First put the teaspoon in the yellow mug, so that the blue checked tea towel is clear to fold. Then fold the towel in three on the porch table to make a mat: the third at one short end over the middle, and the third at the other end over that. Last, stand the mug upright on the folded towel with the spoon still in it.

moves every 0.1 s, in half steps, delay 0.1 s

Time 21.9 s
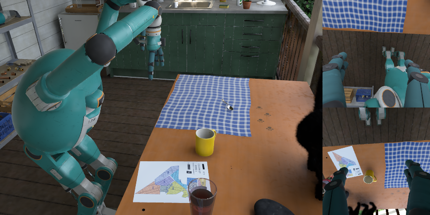C531 R487611520501600500524500597126t500425646i512574647m488574647e448566459 L475605595500600501477500403126t500575645i512426647m488426647e430564651

hold
R500508500e515528497 L500506500e510512503
R503524499e540574494 L503522499e523536508
R503542499501500503500e552610497 L504540500501500503500e531558510
R503550499e549618502 L503550499e530568512
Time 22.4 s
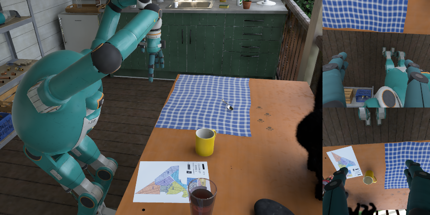C531 R488616520500600501525499597126t500425646i512574647m488574647e455580458 L476610595499600501476501403126t500575645i512426647m488426647e434571652

R500550500e543610505 L500550500500500500500e527570513
R497546501e532592508 L497546501e523564513
R497538501e519564506 L497538501e518558510
R498524499498500499500e507536504 L497524501e512548502
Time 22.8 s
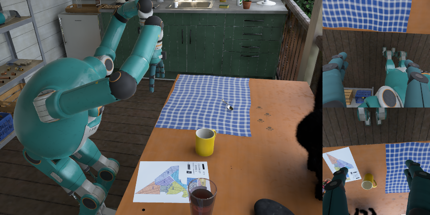C531 R487625520500600501525499597126t500425646i512574647m488574647e461597459 L476619595499600501476501403126t500575645i512426647m488426647e438583654

R498506499e501514503 L497508501499500497500
hold
R499498502 L500500500500500500500
hold
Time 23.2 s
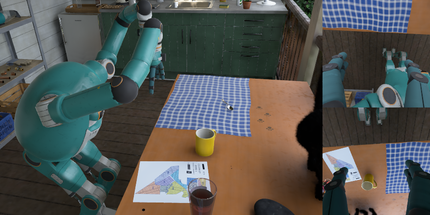C531 R487626520500600500525500597126t500425646i512574647m488574647e462602459 L475621595500600500476500403126t500575645i512426647m488426647e440589655

hold
L500500500
hold
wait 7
R501502494501506498500 L509514505497490501500t500494500i500506500m500506500
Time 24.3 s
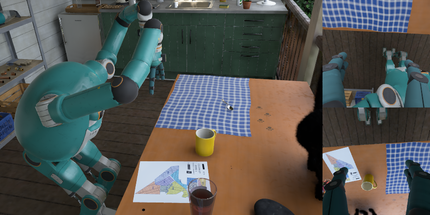C531 R487627520500600500525500597126t500425646i512574647m488574647e462602459 L475621595500600500476500403126t500575645i512426647m488426647e440589655

R501506485502516496500t500501500e488488475 L520532509496478503500t500488500i500512500m500512500
R504510472501528494500t500504501i500497501m500497501e476476457 L533554516494464503500t500488500i500512500m500512500
R504512463502538492500t500501500i500499500m500499500e467470448 L546570521491454504500t500490500i500511500m500511500
R506516460505546491500t500506502i500495502m500495502e462468445 L554578523489450503500t500493500i500511500m500511500
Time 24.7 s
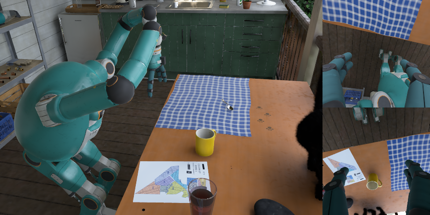C531 R488629515505600501543497590126t500428646i512572647m488572647e457598452 L482632598498600495501495400106t500562646i512439647m488439647e445599659

R506516455507548492500t500500499i500499499m500499499e464478446 L556578522488452505500t500495500i500511500m500511500
R505516453507548492500t500505501i500497501m500497501e468494446 L557574520490454506500t500495500i500511500m500511500
R505516453507548492500t500499499i500500499m500500499 L558568518490458506500t500494500i500511498m500511498
R505516453508550490500t500505501i500497501m500497501 L558562516493460505500t500492500i500511494m500511494
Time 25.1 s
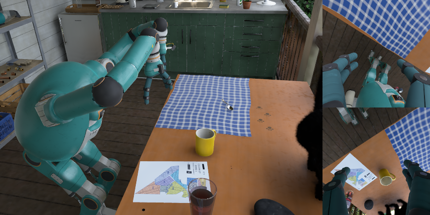C531 R489632505512599503572490568122t500431647i512570648m488570648e450595440 L495648602496599486536488407086t500555646i512453647m488453647e453619664

R507516454509548491500t500499499i500500499m500500499 L560556512493462505500t500492499i500512488m500512488
R507516454511548492500t500504501i500497501m500497501 L559550509494462506500t500491498i500512486m500512486
R507518454511548492500t500498499i500500499m500500499 L560546508494464506500t500491495i500511490m500511490
R504518455511548492500t500504501i500498501m500498501 L562540507495466504500t500491492i500511495m500511495
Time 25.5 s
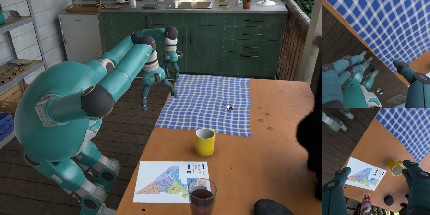C531 R491636495520598505591480537118t500433647i512568648m488568648e444598430 L507659605496598480561487422059t500544644i512469632m488469632e454620663

R504518455511548492500t500498499i500500499m500500499 L563538502495466504500t500490488i500510498m500510498
R507516454513548493500t500504501i500498501m500498501e464506462 L562536500498466504500t500489488i500506499m500506499
R507516454515548494500t500499499i500500499m500500499e461506463 L562530500500466504500t500490492i500506500m500506500
R504516455515546494500t500505501i500497501m500497501 L563526498501468503500t500493496i500504500m500504500
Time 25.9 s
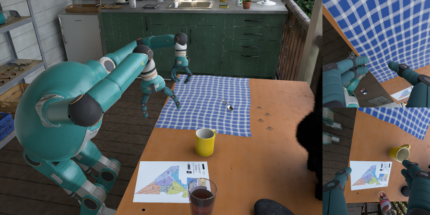C531 R492640485527596506596473499115t500434647i512566648m488566648e436600421 L521667605498597477580488441036t500531630i512478631m488478631e464631659

R504518455516546493500t500499499i500500499m500500499 L564526496502468501500t500494499
R505516453517546494500t500505501i500497501m500497501 L565522494504468502500t500495500
R505516453517546494500t500498499i500500499m500500499 L566518493504468502500t500497500
R507516454517546494500t500505501i500497501m500497501 L567516491504470500500t500494498i500503498m500503498
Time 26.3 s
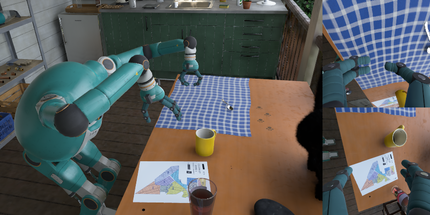C531 R493643475534594507588471463111t500437647i512564648m488564648e428603414 L535672604501598479592491461027t500525629i512481631m488481631e473638651

R506516455519546494500t500498499i500500499m500500499 L568516489505470498500t500497500i500501500m500501500
R507518454521546495500t500505500i500498500m500498500 L570516488506470497500t500496499i500503499m500503499
R507518454522544494500t500497499i500501499m500501499 L571514487509470496500t500493497i500506497m500506497
R504518455522544494500t500503500i500499500m500499500 L572512485509470496500t500499501i500499501m500499501
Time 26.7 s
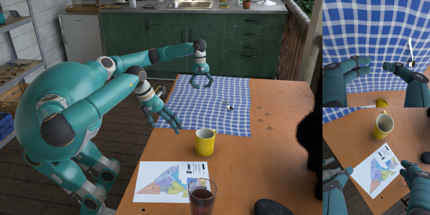C531 R495647465541591508569476431107t500438646i512563647m488563647e419607408 L551676601506599485598491482019t500520628i512484629m488484629e483641640

R504516455523544495500t500496499i500501499m500501499e454508479 L573512483507470495500i500497501m500497501
R507516454523544495500e455504482 L576512482508470493500
R506516455523542495500t500497499 L579514482509470491500
R505516457523540495500 L577514481509472491500
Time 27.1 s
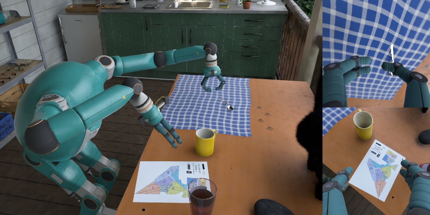C531 R496650455547587510541488410111t500435646i512564647m488564647e410609404 L567678598512599493599488504022t500520630i512481630m488481630e492639625

R504514459523536496500 L571512482508474493500
R503512470517528498500 L555508487506480494500
R502508480511518497500 L537506491506488494500
R500504491505508498500 L518504496503494495500
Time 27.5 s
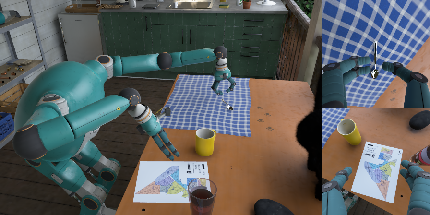C531 R497653448552585511521500402112t500435645i512564646m488564646e404610402 L579680595516599500597484518022t500520630i512481630m488481630e497635608

hold
hold
L502500501
hold
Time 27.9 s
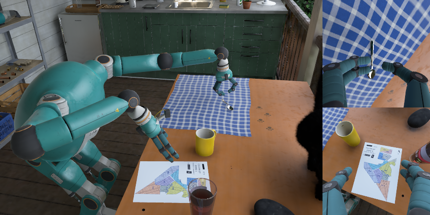C531 R497653448552585511520501402112t500435645i512564646m488564646e404610402 L580680595517598500597483519022t500520630i512481630m488481630e497635608

hold
L497512501499500502500
L496526503
L496540503500498504500
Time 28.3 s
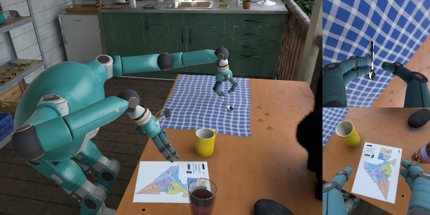C531 R497653448552585511520500402112t500435645i512564646m488564646e404610402 L579683595517599500597484519022t500520630i512481630m488481630e497636608

L495546504500498504500
L494548503501498503500
L496542503501498503500
L499534502
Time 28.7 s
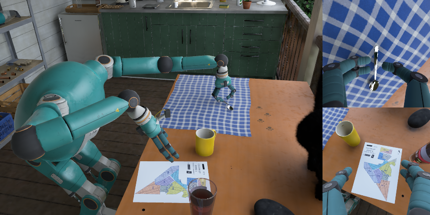C531 R497653448552585511520500402112t500435645i512564646m488564646e404610402 L578693596514599501597486521022t500520630i512481630m488481630e497641607

R501500498 L500528500
L500522500
L500524500i500499502
L502524501m500499502
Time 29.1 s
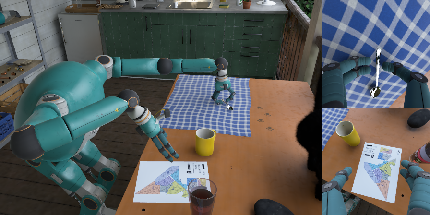C531 R497653448552585511520500402112t500435645i512564646m488564646e404610402 L578695596514599500597487521020t500520630i512483627m488483628e497642607

Li500497505
Lm500497504
Li500496506
L504520502i500495506m500496505
L504512502500500496500i500494507m500495505
L504504502500500491500t500495500i500500505m500501504
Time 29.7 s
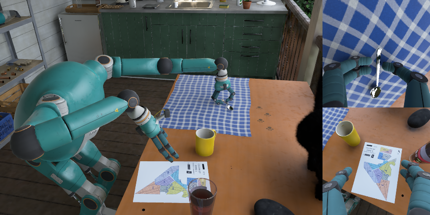C531 R497653448552585511520500402112t500435645i512564646m488564646e404610402 L578695596514599501597486521021t500520630i512483629m488482630e497642608

L502504501t500494500i500503502m500504501
Li500505501m500506500
Lt500496500i500505500m500506499
Lt500497500i500505500m500506499
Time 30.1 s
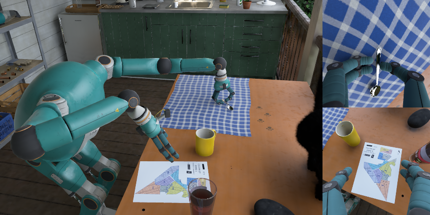C531 R497653448552585511520500402112t500435645i512564646m488564646e404610402 L578695596517599501596483521010t500514630i512487630m488487631e496643611

Lt500497500i500504501m500505500
Lt500496500i500504501m500505500
Lt500496500i500504501m500505500
Lt500500499i500500501m500505500
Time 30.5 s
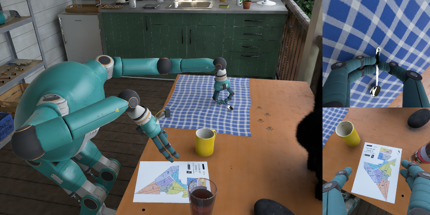C531 R497653448552585511520500402112t500435645i512564646m488564646e404610402 L578695596517599501596483521002t500511630i512492630m488492631e496643611

Lt500498498i500501499m500502499
Lt500496497i500503499m500503498
Li500503499
hold
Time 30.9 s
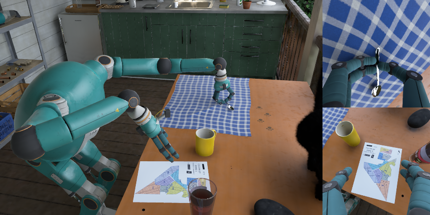C531 R497653448552585511520500402112t500435645i512564646m488564646e404610402 L578695596517599501596483521001t500512630i512492630m488494630e496643611

hold
L502502501
L502498501
L500492500499500502500
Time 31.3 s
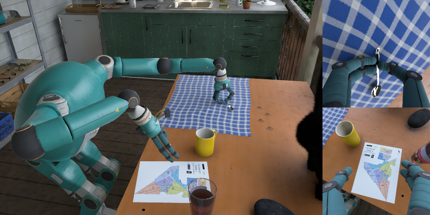C531 R497653448552585511520500402112t500435645i512564646m488564646e404610402 L579695596517599501596483521001t500512630i512492630m488494630e496643611

L500484500500500504500
L500474500
L501466498501500503500
L502458501
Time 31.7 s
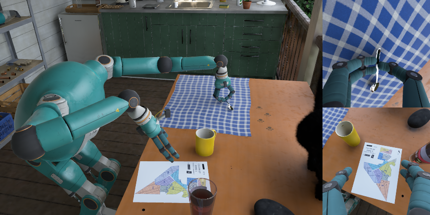C531 R497653448552585511520500402112t500435645i512564646m488564646e404610402 L578689596515599501597486521001t500512630i512493630m488494630e497639609

L500448500
L499442502499500502500
L500444500
L501458498
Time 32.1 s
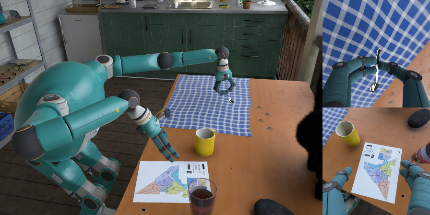C531 R497653448552585511520500402112t500435645i512564646m488564646e404610402 L579678596514599500597487521001t500512630i512493630m488494630e497632606

L500474500
L500486500
hold
hold
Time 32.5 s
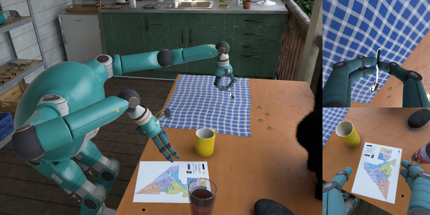C531 R497653448552585511520500402112t500435645i512564646m488564646e404610402 L578674596514599500597487521001t500512630i512493630m488494630e498630605

hold
L497496489502506496500
L492490477501514494500
L485482465500522488500
L479474447500528484500e490528547
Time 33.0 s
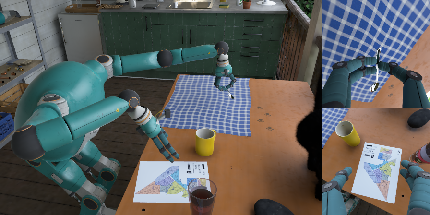C531 R497653448552585511520500402112t500435645i512564646m488564646e404610402 L578672592517599500598483514001t500512630i512493630m488494630e496632611

L472468430503538479500
L467462415505546475500
L463456405506552472500
L462458399508554468500
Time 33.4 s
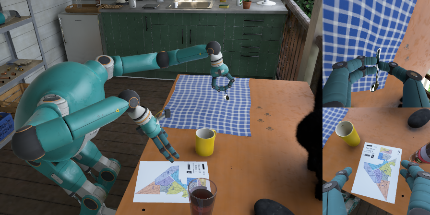C531 R497653448552585511520500402112t500435645i512564646m488564646e404611402 L572665576533594495593467484001t500512631i512493630m488494630e494636618

L463458397512554466500
L461460396515554465500
L461462396517552464500
L461464396520550463500
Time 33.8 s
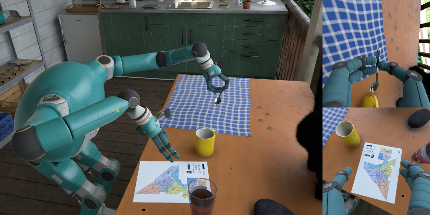C531 R497653448552585511520500402112t500435645i512564646m488564646e404611402 L564656553553584487567449446001t500512631i512493630m488494630e495636617

L462466395524546461500
L460470394527544460500
L460472394529544459500
L462474395530542457500
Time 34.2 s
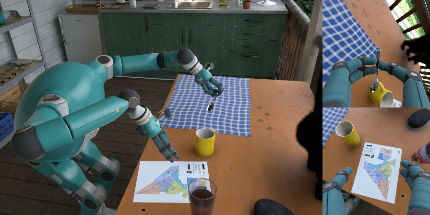C531 R497653448552585511520500402112t500435645i512564646m488564646e404611402 L556648530570569480527449419001t500512631i512493630m488494630e497634608

L462478395533538457500
L461480396536534456500
L464482400535530457500
L467484407532526458500
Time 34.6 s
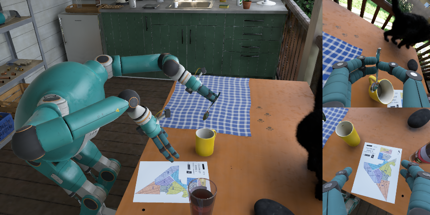C531 R497653448552585511520500402112t500435645i512564646m488564646e404611402 L548643507583549474488470405001t500512631i512493630m488494630e499631593

L473486421528522465500
L477490437524516472500
L483494456516510479500
L489496471510506485500
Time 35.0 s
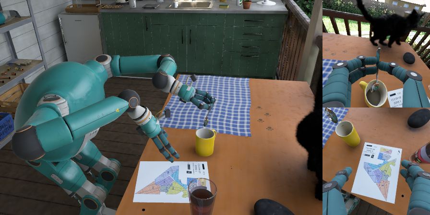C531 R497653448552585511520500402112t500435645i512564646m488564646e404611402 L543640491589534470470495405001t500512631i512493630m488494630e498628582

L496498486506504494500
hold
hold
hold
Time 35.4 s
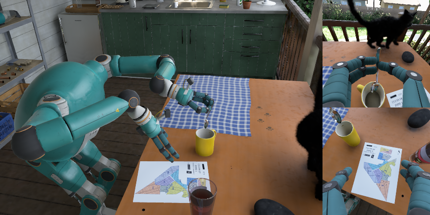C531 R497653448552585511520500402112t500435645i512564646m488564646e404611402 L542639488590531469467500405001t500512631i512493630m488494630e498628580

L500506500
L503516499
L504528497
L506540497
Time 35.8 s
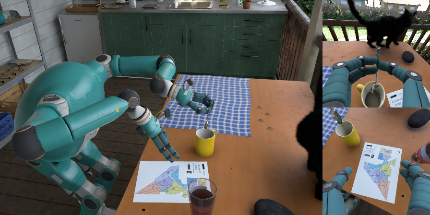C531 R497653448552585511520500402112t500435645i512564646m488564646e404611402 L542642488590531469467500405001t500512631i512493630m488494630e498630580

L504550497e500512500
L503554499e500502500
L500556500e500502500
L500560500e499502493
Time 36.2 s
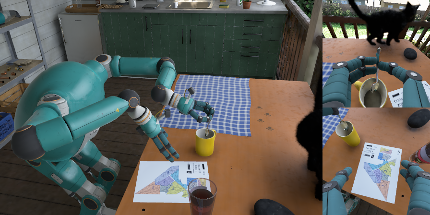C531 R497653448552585511520500402112t500435645i512564646m488564646e404610402 L543651488590531469467500405001t500512631i512493630m488494630e498631580

L500556500e499508497
L500552500e499514497
L500540500e499506497
L500528500i500501500m500501500e499498493
